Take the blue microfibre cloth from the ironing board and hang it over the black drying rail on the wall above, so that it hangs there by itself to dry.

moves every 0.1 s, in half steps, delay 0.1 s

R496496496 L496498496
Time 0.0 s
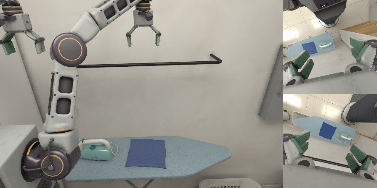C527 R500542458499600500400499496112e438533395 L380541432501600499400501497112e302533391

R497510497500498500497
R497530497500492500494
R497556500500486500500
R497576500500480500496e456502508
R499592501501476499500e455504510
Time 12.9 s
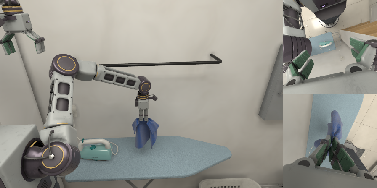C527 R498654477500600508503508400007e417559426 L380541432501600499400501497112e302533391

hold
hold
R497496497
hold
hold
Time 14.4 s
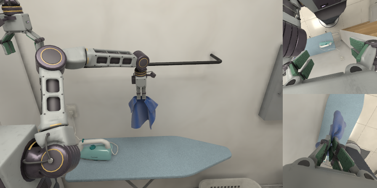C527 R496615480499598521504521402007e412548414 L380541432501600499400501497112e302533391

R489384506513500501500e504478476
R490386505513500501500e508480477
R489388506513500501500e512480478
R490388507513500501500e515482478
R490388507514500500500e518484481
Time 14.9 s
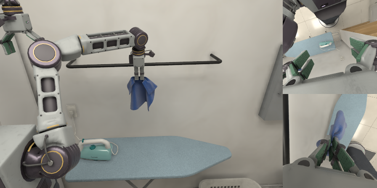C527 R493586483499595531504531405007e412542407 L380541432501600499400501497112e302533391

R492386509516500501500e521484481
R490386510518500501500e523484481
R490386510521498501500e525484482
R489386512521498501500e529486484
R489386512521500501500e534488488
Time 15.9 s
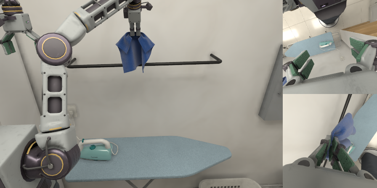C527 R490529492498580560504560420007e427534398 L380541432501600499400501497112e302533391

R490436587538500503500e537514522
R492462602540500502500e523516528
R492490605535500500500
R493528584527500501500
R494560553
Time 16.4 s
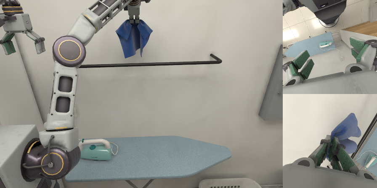C527 R488519516496560580503580440007e435537403 L380541432501600499400501497112e302533391

R496580504500500500500
R496586463487500499500
R498580435482500499500
R499572428480502498500e461492483
R501570432477502498500
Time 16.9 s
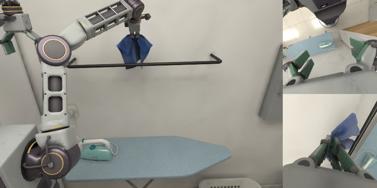C527 R488540512496564577503577436007e423536402 L380541432501600499400501497112e302533391

R500572439474500498500
R500574450470500499500
R499572460470500499500
R498570470467500500500
R498568473467500500500
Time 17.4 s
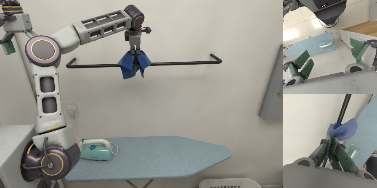C527 R489559499498580560503560420007e416536400 L380541432501600499400501497112e302533391

R496562475469500498500e504516528
R496558475472500498500
R498546479476500499500
R498534484483500501500
R497516492
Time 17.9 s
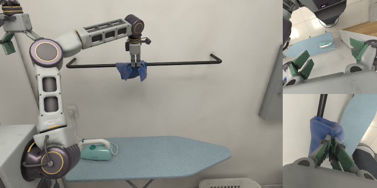C527 R489574494498592540504540408007e415540405 L380541432501600499400501497112e302533391

hold
R497496497499500499500
hold
hold
hold
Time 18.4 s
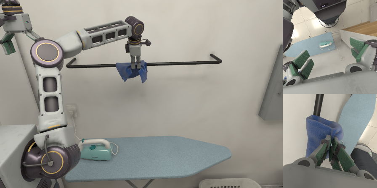C527 R489576494499593538504538407007e414541407 L380541432501600499400501497112e302533391

hold
hold
hold
hold
hold
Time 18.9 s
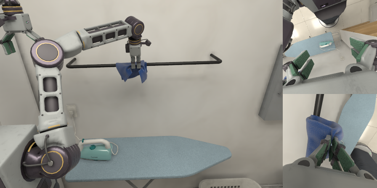C527 R489576494499593538504538407007e414541407 L380541432501600499400501497112e302533391

hold
hold
hold
hold
hold
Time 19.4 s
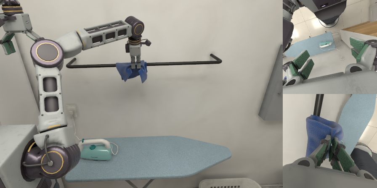C527 R489576494499593538504538408007e414541407 L380541432501600499400501497112e302533391

hold
hold
R497496494499500501540
R497496494499500501540
R497496497499500499540
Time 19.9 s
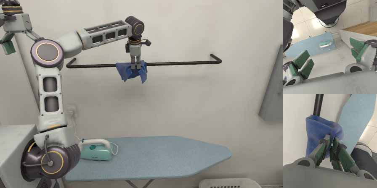C527 R489576493498593538504538407012e415541407 L380541432501600499400501497112e302533391

R497496497499500499532
R496496496500500500500
hold
R497492494500500500505
R498480487
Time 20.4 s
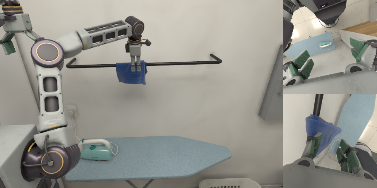C527 R489576493498593537504537407058e415541407 L380541432501600499400501497112e302533391

R499466477500500500509
R499450466499500499500
R499440452496500499518
R498438435490500499500
R499442425482500499521e514488483
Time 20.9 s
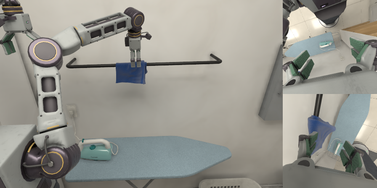C527 R490566485499594535504535406086e415539404 L380541432501600499400501497112e302533391

R499452428480500501500
R500462436483500501511
R499474452487500499500
R498480468490500499500
R497488483
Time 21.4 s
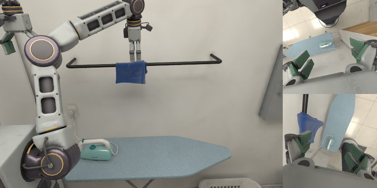C527 R490556470500598522504522402106e416536400 L380541432501600499400501497112e302533391

R497494492
hold
hold
hold
hold
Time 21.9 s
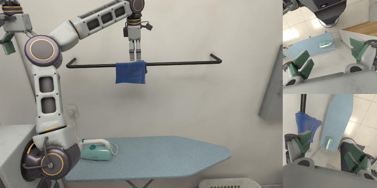C527 R490555469500598520504520402106e416536399 L380541432501600499400501497112e302533391

hold
hold
hold
hold
hold
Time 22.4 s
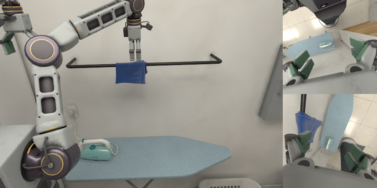C527 R490555469499598520504520402106e417536399 L380541432501600499400501497112e302533391

hold
hold
hold
hold
hold
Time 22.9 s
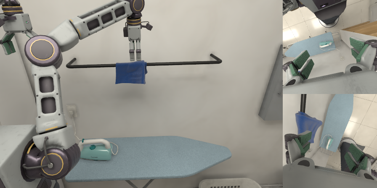C527 R490555469499598520504520402106e417536399 L380541432501600499400501497112e302533391

hold
hold
hold
hold
hold
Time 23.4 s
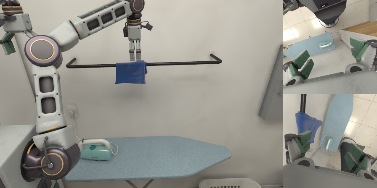C527 R490555469499598520504520402106e417536399 L380541432501600499400501497112e302533391

done
